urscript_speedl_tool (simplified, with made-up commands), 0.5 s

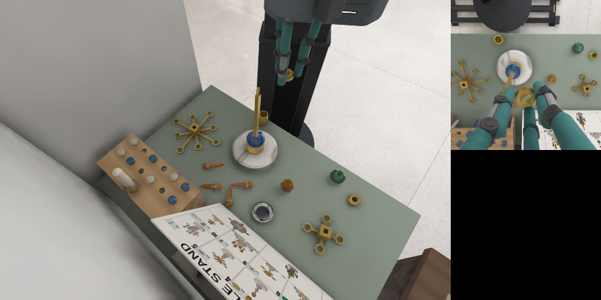R 97 366 391, 0 100 0, 100 0 2, 31. Base. Camera 706, -6 86 50, 100 7 0

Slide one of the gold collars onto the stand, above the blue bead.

speedl(in_tool([0.013, -0.092, 0.016, 0.00, 0.00, 0.00]), a=5)
rq_move(196)
set_base([0.000, 0.000, 0.000])
